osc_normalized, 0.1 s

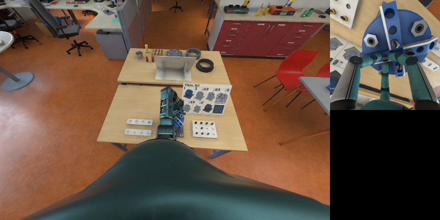R 534 -131 207, 0 0 -100, 14 99 0, 20, tips 0 -19 152, 16 9 152, -16 9 152. Camera 98 -7 959, 52 -5 -85, -9 -100 0

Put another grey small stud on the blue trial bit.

[-0.002, 0.000, 0.024, 0.000, 0.000, 0.000, 0.72, 0.000, 0.000, 0.000, 0.000, 0.000, 0.000, 0.000, 0.000, 0.000]
